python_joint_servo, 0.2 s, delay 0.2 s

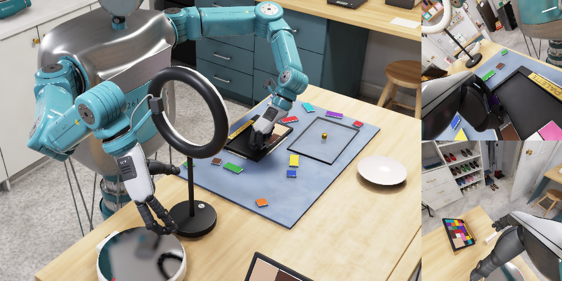R joints 102 43 -39 52 57 -102 71, 631 -432 328, 25 61 -75, 50 -75 -44, 96, tips 15 -12 123, 21 106 124, 4 106 125. L joints 101 48 -109 96 127 -54 -58, 454 168 32, -12 1 -99, 2 100 0, 13, tips 17 -27 107, 18 -65 108, 6 -45 63. Torso joints 285. Base. Camera 1172 -1025 1010, -50 66 -57, 80 60 -1
right.servo_j([1.786, 0.756, -0.680, 0.904, 0.988, -1.780, 1.243])
right.gripper.move(0.096)
right.move_thumb(0.015, -0.012, 0.123)
right.move_index(0.021, 0.106, 0.124)
right.move_middle(0.004, 0.106, 0.125)
left.servo_j([1.768, 0.842, -1.905, 1.676, 2.214, -0.949, -1.015])
left.gripper.move(0.013)
left.move_thumb(0.017, -0.027, 0.107)
left.move_index(0.018, -0.065, 0.108)
left.move_middle(0.006, -0.045, 0.063)
torso.move(0.285)
base.move(0.000, 0.000, 0.000)

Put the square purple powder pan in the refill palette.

right.servo_j([1.786, 0.756, -0.679, 0.906, 0.989, -1.780, 1.243])
left.servo_j([1.759, 0.859, -1.909, 1.702, 2.192, -0.911, -1.012])
left.gripper.move(0.000)
left.move_thumb(0.017, -0.032, 0.104)
left.move_index(0.019, -0.058, 0.106)
